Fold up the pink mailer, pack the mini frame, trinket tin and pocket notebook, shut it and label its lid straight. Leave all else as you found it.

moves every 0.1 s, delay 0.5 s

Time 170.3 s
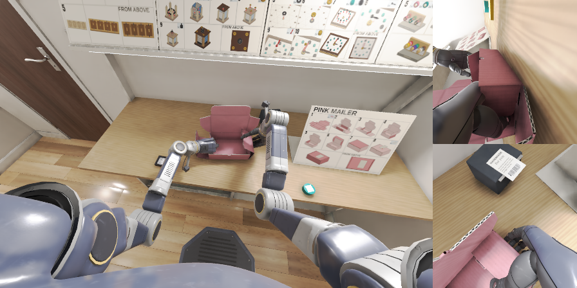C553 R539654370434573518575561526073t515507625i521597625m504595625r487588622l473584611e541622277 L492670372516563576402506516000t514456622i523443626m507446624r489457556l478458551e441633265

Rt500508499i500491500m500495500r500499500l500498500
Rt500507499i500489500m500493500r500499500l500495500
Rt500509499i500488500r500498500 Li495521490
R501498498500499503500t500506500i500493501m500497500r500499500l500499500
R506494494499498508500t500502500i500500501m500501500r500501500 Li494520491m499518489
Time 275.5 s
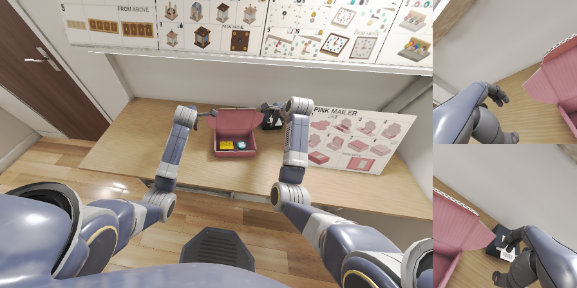C554 R568632386498600508515493599042t515519625i523576625m506576625r491540566l479539559e555615287 L473633385501599517518517403049t515486625i524423626m506420626r490460566l478461559e452625287

Lt500496500i500502500m500503500r500501500
L500501501t500501500i500499500m500501500r500500501
R500501501t500499500l500501500 Lt500501500
R501501500 L500499499
hold
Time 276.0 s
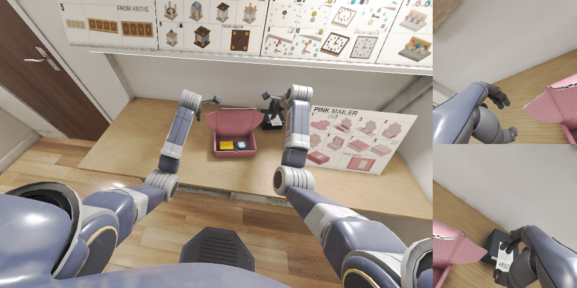C554 R569631392497600506516495599035t515522624i523573625m506573625r490540566l479539560e556610292 L475631391502599514519513403038t515479624i524428625m506425625r490460566l479461559e453621293

hold
hold
hold
R490502499 L510502500t500499500m500501500
R481505499499500500500t500503500i500498500m500498500 L519504500499500500500t500498500i500502500m500503500
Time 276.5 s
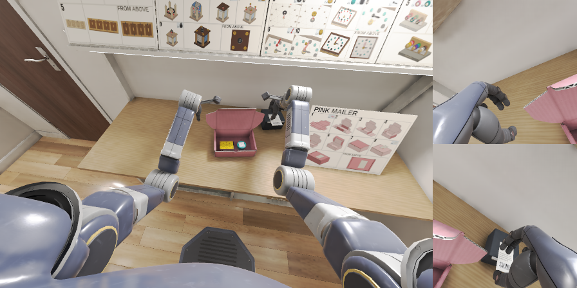C554 R569632392497600506516495599038t515520624i523573625m506574625r490540566l479539560e556609291 L475632391502599514519513403039t515480624i524427625m506426625r490460566l479461559e453621293

R479505500t500504500r500500499 L521504499t500496500m500501500r500500499
R481504500t500502500i500497500m500497500r501500500 L519504499t500497500i500503500m500502500
R482503499t500501500i500499500 L517502500t500499500i500501500m501500500
R485501499t500503500i500498500l500500499 L515501499t500496499i500502499m500503499r500500499l500500499
R490500499500500500500t500502500i500497500m500497500l500499500 L509500499t500498500i500503500m500503500r500500501l499500500
Ri500498500m500499500 Lt500498500i500501500m500501500r500500501l500499500
